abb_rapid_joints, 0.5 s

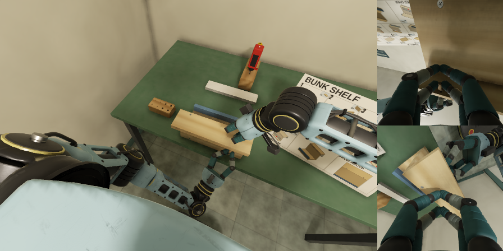R joints 76 31 -86 113 69 -68 -69, 431 27 218, 19 38 -91, -89 46 0, 0, tips 18 -4 129, 19 4 130, -19 5 130, -19 -4 130. L joints 25 13 -104 66 -92 -95 41, 405 13 108, 87 -19 45, 21 98 1, 0, tips 19 6 131, 19 -7 131, -19 -10 132, -19 10 132. Torso joints 763. Base. Head 27 56. Camera 116 31 671, 49 25 -83, 45 -89 0
T_ROB_R: MoveAbsJ [76.4,30.9,-85.9,113.1,69.4,-68.3,-69.5], vmax, fine, tool0;
T_ROB_R: g_MoveTo 0.0;
T_ROB_R: Set_thumb [18.0,-4.3,128.9];
T_ROB_R: Set_index [18.6,4.2,130.2];
T_ROB_R: Set_middle [-18.6,4.6,130.2];
T_ROB_R: Set_ring [-18.6,-4.2,130.2];
T_ROB_L: MoveAbsJ [25.4,13.2,-104.0,65.7,-92.5,-95.1,41.5], vmax, fine, tool0;
T_ROB_L: g_MoveTo 0.0;
T_ROB_L: Set_thumb [18.5,6.0,131.1];
T_ROB_L: Set_index [18.6,-7.3,130.9];
T_ROB_L: Set_middle [-18.6,-10.2,131.8];
T_ROB_L: Set_ring [-18.6,9.9,132.1];
Set_torso [763.4];
Set_base [0.0,0.0,0.0];
Set_head [26.6,56.4];

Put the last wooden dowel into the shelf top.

T_ROB_R: Set_thumb [18.2,27.5,103.5];
T_ROB_R: Set_index [18.6,-40.3,84.7];
T_ROB_R: Set_middle [-18.6,-39.3,84.5];
T_ROB_R: Set_ring [-18.6,39.7,84.5];
T_ROB_L: MoveAbsJ [25.6,14.3,-104.0,67.5,-92.7,-95.3,41.1], vmax, fine, tool0;
T_ROB_L: Set_thumb [18.5,4.1,130.4];
T_ROB_L: Set_index [18.6,-5.3,129.9];
T_ROB_L: Set_middle [-18.6,-4.5,129.8];
T_ROB_L: Set_ring [-18.6,4.0,130.0];
Set_base [0.2,0.0,0.0];
